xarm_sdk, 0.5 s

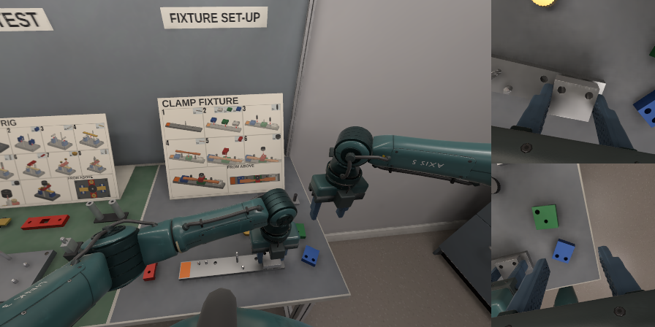R 414 -249 144, 0 -1 -100, -1 -100 1, 59. L 370 -103 34, -1 -1 -100, 2 -100 1, 48. Base. Head -6 40. Camera 114 -9 582, 76 -8 -64, -10 -99 0
right.set_servo_cartesian([414.4, -249.2, 144.0, 179.4, 0.2, -0.5])
right.set_gripper_position(460)
left.set_servo_cartesian([369.7, -103.2, 34.1, 179.6, 0.3, 1.0])
left.set_gripper_position(368)
base.move(0.0, 0.0, 0.0)
head.move(-5.9, 40.1)

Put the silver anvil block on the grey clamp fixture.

right.set_servo_cartesian([414.3, -249.0, 144.1, 179.4, 0.2, -0.5])
left.set_servo_cartesian([369.7, -103.2, 29.3, 179.6, 0.2, 0.9])
left.set_gripper_position(291)
